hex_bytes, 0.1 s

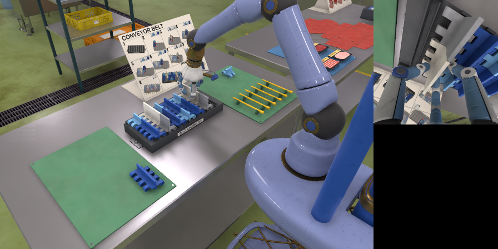R 13 651 1029, -9 98 16, -77 3 -64, 27, tips 0 -22 147, 19 11 146, -19 11 146. Base. Camera 725, 0 62 78, 100 0 0

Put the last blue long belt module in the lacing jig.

7F07FD7A8800800800CFC800800800800800800800800800800800800
